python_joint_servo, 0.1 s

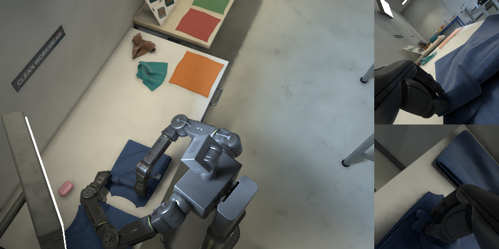R joints 69 1 -97 95 73 -61 -13, 328 152 850, 7 -21 -97, -29 93 -22, 4, tips 13 30 105, 18 47 105, 3 45 105, -11 39 103, -24 40 92. L joints 37 51 -50 76 127 -55 -86, 527 219 850, 13 -42 -90, -26 86 -44, 4, tips 13 -29 105, 18 -47 106, 4 -46 105, -10 -40 103, -24 -41 92. Torso joints 739. Base. Camera -182 487 2641, 29 -39 -87, -77 -64 3
right.servo_j([1.197, 0.026, -1.697, 1.656, 1.268, -1.061, -0.224])
right.gripper.move(0.004)
right.move_thumb(0.013, 0.030, 0.105)
right.move_index(0.018, 0.047, 0.105)
right.move_middle(0.003, 0.045, 0.105)
right.move_ring(-0.011, 0.039, 0.103)
right.move_little(-0.024, 0.040, 0.092)
left.servo_j([0.639, 0.888, -0.866, 1.327, 2.213, -0.958, -1.502])
left.gripper.move(0.004)
left.move_thumb(0.013, -0.029, 0.105)
left.move_index(0.018, -0.047, 0.106)
left.move_middle(0.004, -0.046, 0.105)
left.move_ring(-0.010, -0.040, 0.103)
left.move_little(-0.024, -0.041, 0.092)
torso.move(0.739)
base.move(0.000, 0.000, 0.000)

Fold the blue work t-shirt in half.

right.servo_j([1.157, 0.071, -1.684, 1.668, 1.267, -0.990, -0.266])
right.gripper.move(0.000)
right.move_thumb(0.013, 0.033, 0.104)
right.move_index(0.018, 0.045, 0.105)
right.move_middle(0.003, 0.043, 0.105)
right.move_ring(-0.011, 0.039, 0.102)
left.servo_j([0.709, 0.904, -0.950, 1.375, 2.075, -0.924, -1.360])
left.gripper.move(0.000)
left.move_thumb(0.012, -0.033, 0.104)
left.move_index(0.018, -0.045, 0.105)
left.move_middle(0.004, -0.044, 0.105)
left.move_ring(-0.010, -0.040, 0.102)
